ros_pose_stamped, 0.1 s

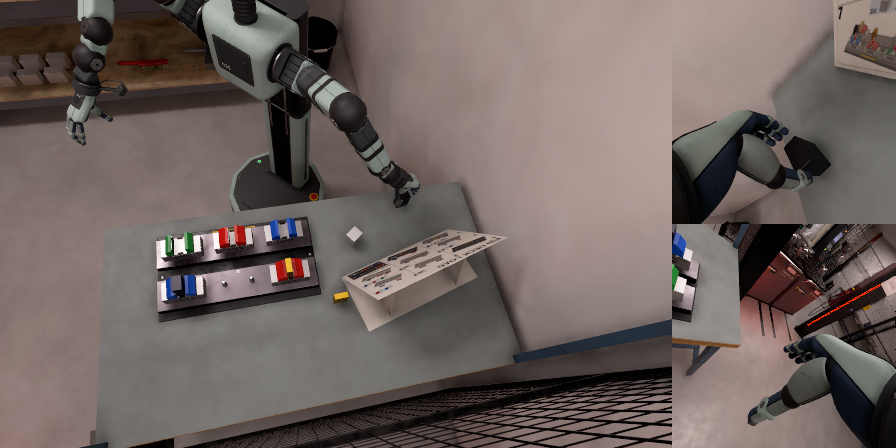R 539 -159 1178, 0 0 -100, 100 0 0, 81, tips 13 -10 103, 18 89 104, 3 90 105, -11 90 102. L 46 638 952, 1 -1 -100, 84 -54 1, 58, tips 13 -4 104, 18 -74 106, 3 -75 105, -11 -76 102. Base. Camera 778 733 2129, -38 -17 -91, -56 82 8
right_pose: {position: {x: 0.5389, y: -0.1585, z: 1.1782}, orientation: {x: -0.707, y: -0.707, z: 0.001, w: 0.000}}
right_gripper: {position: 0.0806}
right_thumb: {thumb_x: 0.0125, thumb_y: -0.0104, thumb_z: 0.1033}
right_index: {index_x: 0.0177, index_y: 0.0890, index_z: 0.1043}
right_middle: {middle_x: 0.0033, middle_y: 0.0896, middle_z: 0.1053}
right_ring: {ring_x: -0.0105, ring_y: 0.0899, ring_z: 0.1022}
left_pose: {position: {x: 0.0457, y: 0.6383, z: 0.9524}, orientation: {x: 0.877, y: 0.481, z: 0.002, w: 0.005}}
left_gripper: {position: 0.0582}
left_thumb: {thumb_x: 0.0126, thumb_y: -0.0038, thumb_z: 0.1042}
left_index: {index_x: 0.0177, index_y: -0.0742, index_z: 0.1057}
left_middle: {middle_x: 0.0034, middle_y: -0.0750, middle_z: 0.1053}
left_ring: {ring_x: -0.0107, ring_y: -0.0756, ring_z: 0.1024}
base: {forward: 0.0000, left: 0.0000, turn_left: 0.000}

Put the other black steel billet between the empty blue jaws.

right_pose: {position: {x: 0.5391, y: -0.1584, z: 1.1781}, orientation: {x: -0.707, y: -0.707, z: 0.001, w: 0.001}}
left_pose: {position: {x: 0.0449, y: 0.6380, z: 0.9405}, orientation: {x: 0.874, y: 0.487, z: 0.001, w: 0.005}}
left_gripper: {position: 0.0577}
left_index: {index_x: 0.0176, index_y: -0.0748, index_z: 0.1059}
left_middle: {middle_x: 0.0034, middle_y: -0.0754, middle_z: 0.1055}
left_ring: {ring_x: -0.0108, ring_y: -0.0754, ring_z: 0.1024}
base: {forward: 0.0000, left: 0.0001, turn_left: 0.000}
